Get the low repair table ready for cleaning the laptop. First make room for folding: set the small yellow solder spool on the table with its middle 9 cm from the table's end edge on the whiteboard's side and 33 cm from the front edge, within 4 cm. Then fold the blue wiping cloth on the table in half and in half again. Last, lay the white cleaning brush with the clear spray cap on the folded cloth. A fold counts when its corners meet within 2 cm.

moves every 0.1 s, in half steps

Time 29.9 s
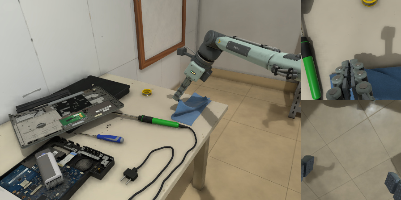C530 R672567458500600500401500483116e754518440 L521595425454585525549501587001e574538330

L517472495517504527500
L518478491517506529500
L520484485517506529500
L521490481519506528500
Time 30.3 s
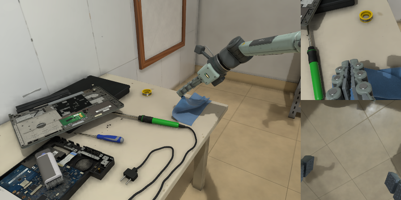C530 R672567458500600500401500483116e754518440 L525591423437568537552501585001e575519323

L520498478518508525500
L520504475517508527500
L520508472517506527500
L518512471517506524500
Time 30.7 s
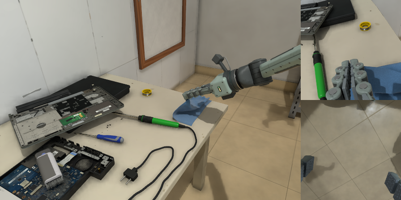C530 R672567458500600500401500483116e754518440 L529592418429551548556501583001e578512319

L515518471516508521500
L514522470516508521500
L514526470515506520500
L511524470512506517500
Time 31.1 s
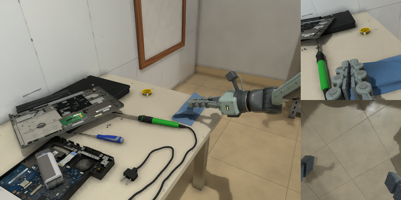C530 R672567458500600500401500483116e754518441 L533597410425531558561501579001e577514318

L507516482508504509500
hold
L500500500
L500500500499500502500
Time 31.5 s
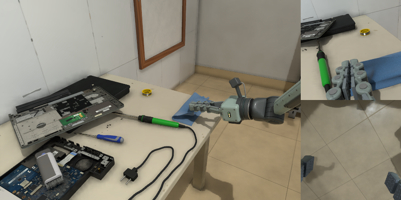C530 R672567458500600500401500483116e754518440 L534598409425528559562500579001e577516318

hold
hold
L509502489503502503500
L519506479506504505500
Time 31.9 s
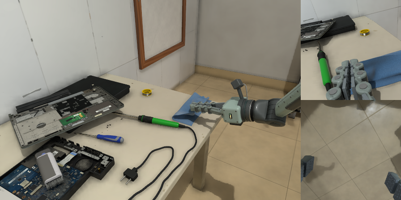C530 R672567458500600500401500483116e754518440 L535599407425526561563501578001e577516318

L522510476506504505500
L519512477506504505500
L516518480506506505500
L515522481505506504500
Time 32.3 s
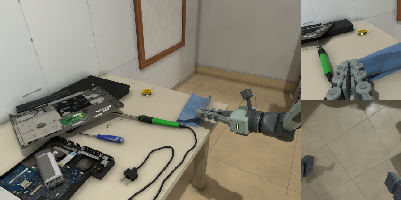C530 R672567458500600500401500483116e754518440 L539602402426520565566499575001e577517319

L512524482505504504500
L508522483502504504500
L505516491500502503500
L503504497
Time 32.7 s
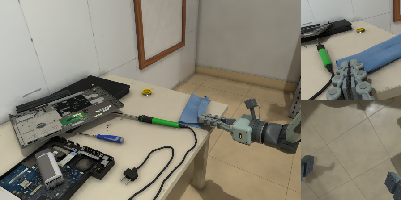C530 R672567458500600500401500483116e754518440 L541606399427517567567500574001e576520320

hold
hold
hold
L499514494500498500500
L498526490500496500515
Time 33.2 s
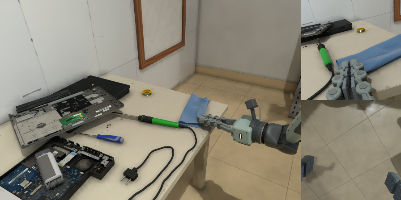C530 R672567458500600500401500483116e754518440 L541607399427517566567500574001e576521320

L499520492
L500506497
hold
hold
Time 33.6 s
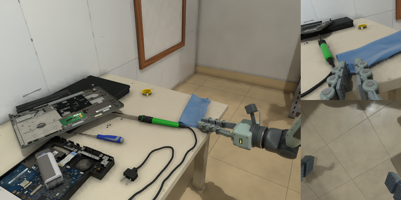C530 R672567458500600500401500483116e754518440 L541609398426517565566500575016e575523321

hold
L501500498
L508500493
L514496489
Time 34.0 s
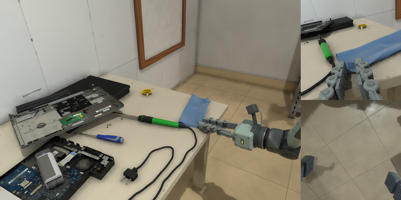C530 R672567458500600500401500483116e754518440 L542609397426517565566500575016e575523321

L514488486
L513478487500500497500
L508464496497498495500
L500450510493496489540
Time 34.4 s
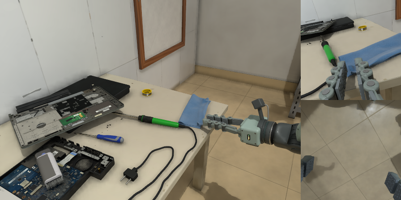C530 R672567458500600500401500483116e754518440 L544603395426521564565499576016e576517319

L487446528485494480540
L479446542478492470540
L477452551475490464540
L477462551475490464540
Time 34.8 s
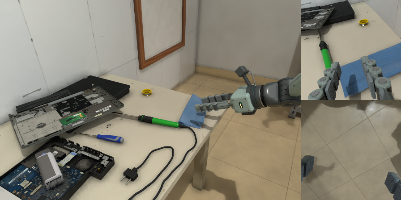C530 R672567458500600500401500483116e754518440 L540592405430547553559498580045e582501315

L479468548478490467540e517442537
L480470543481492469540e520436555
L483472540481492472534e525432571
L483474537481492472500e537424591
